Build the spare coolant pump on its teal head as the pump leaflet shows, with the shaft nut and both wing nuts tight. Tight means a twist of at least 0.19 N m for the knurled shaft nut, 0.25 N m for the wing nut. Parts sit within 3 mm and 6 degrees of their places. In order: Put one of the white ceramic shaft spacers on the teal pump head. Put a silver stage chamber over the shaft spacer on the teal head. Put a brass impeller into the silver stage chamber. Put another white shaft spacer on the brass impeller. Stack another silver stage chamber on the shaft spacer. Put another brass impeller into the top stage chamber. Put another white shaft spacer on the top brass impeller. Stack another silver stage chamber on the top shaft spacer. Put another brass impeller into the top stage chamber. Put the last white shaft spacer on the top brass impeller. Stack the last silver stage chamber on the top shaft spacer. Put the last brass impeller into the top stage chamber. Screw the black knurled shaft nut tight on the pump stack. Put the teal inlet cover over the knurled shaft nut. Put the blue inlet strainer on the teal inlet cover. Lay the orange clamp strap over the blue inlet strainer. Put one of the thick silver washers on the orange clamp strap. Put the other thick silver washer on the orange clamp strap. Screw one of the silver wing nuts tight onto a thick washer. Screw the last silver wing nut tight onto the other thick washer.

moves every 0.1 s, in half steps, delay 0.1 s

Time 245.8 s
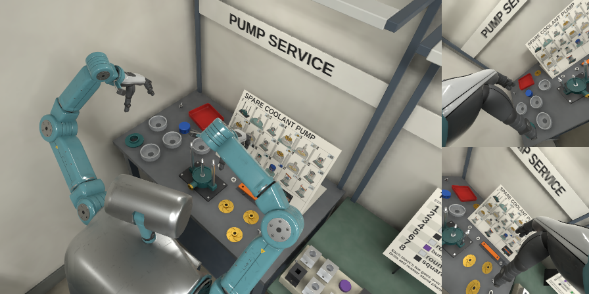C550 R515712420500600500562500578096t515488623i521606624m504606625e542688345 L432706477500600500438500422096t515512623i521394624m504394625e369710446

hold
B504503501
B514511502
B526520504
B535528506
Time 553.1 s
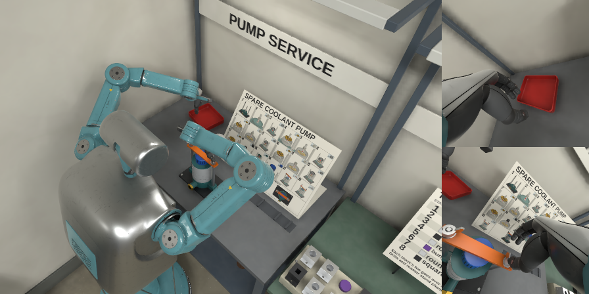C550 R501757458500600500581500558036t503526621i524577625m507577625e528695389 L480772540500600500493500400038t515480624i523426625m506427625e405711514

R484504488t503495502
R491504466t506493503
R508504457501500501500t510492502
R526500464t509495501
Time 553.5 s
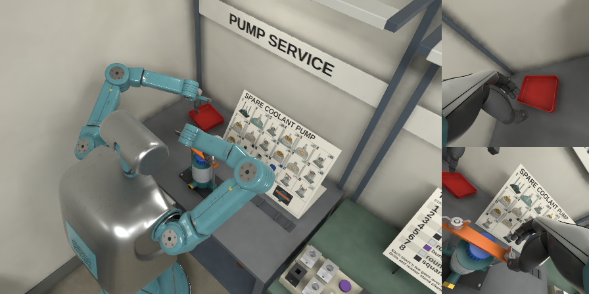C550 R499757454500600500580500560041t507521624i524577625m507577625e528695387 L479773540500600500493500400038t515480624i523426625m506427625e405711514

R527500478
R515500490t503499500
hold
hold
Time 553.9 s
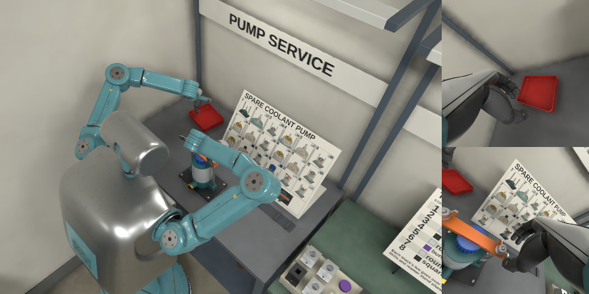C550 R504757450500600500580500561045t515517624i524577625m507577625e532696381 L480773540500600500493500400038t515480624i523426625m506427625e405711514

hold
R488500530
R480500556
R488500555500494500500
R503500537500488500500
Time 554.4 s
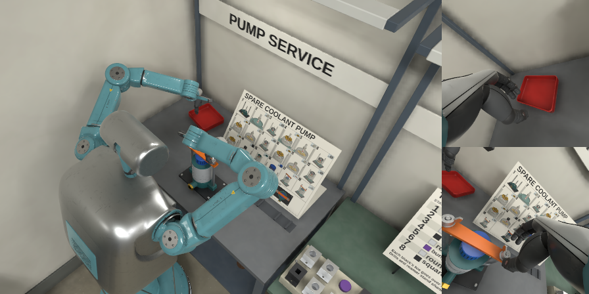C550 R501757455500600500580500560045t515517624i524577625m507577625e530696386 L480772540500600500493500400038t515480624i523426625m506427625e405711514

R514500520500486500500
R520500514501484499500
R523500508503484500500
R527502501500486500500t499504500
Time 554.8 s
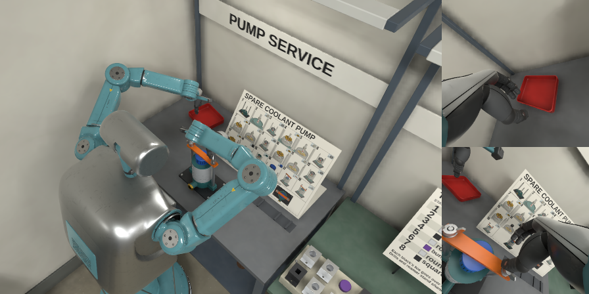C550 R503757461500600499573500568049t516513624i524577625m507577625e531698388 L480772540500600500493500400038t515480624i523426625m506427625e405711514

R528502494500486500500t497508500
R525502488501484499500t493512499e516508466
R522502480501484499500t491515499
R519502474499484499500t489517499
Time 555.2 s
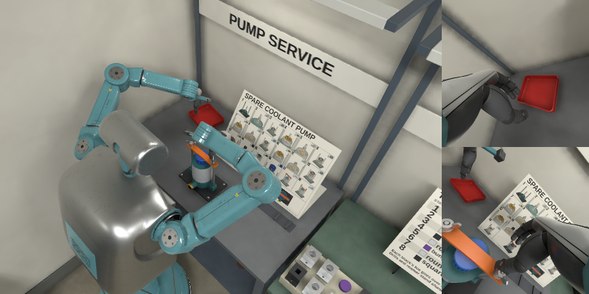C550 R506757461499600500565500576055t527507624i524577625m507577625e535701383 L479773541500600500493500400038t515480624i523426625m506427625e405711514

R514502471499484499500t484517499
R509502473499484499500t480515499
R521502481t476512499
R532502495t472509500
